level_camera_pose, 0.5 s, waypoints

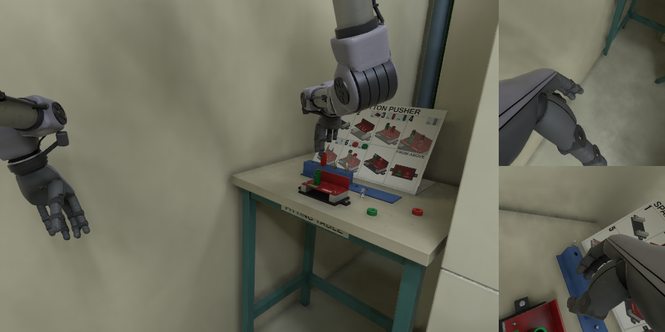R 242 264 1014, 0 100 0, 10 0 99, 38, tips 15 20 124, 23 73 125, 5 73 125, -11 40 66, -27 38 59. L -362 318 567, 40 79 -46, 12 -54 -83, 96, tips 15 12 123, 26 -105 124, 5 -106 125, -16 -106 122, -40 -102 103. Base. Camera 1253, 0 30 95, 100 -1 0
R560566503500600500510500599038t500500500i500500500m500500500r500500500l500500500 L409580392540579454512446417096t500500500i500500500m500500500r500500500l500500500 B500500500

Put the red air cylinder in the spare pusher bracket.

R569566525500600500497500600038l500501499
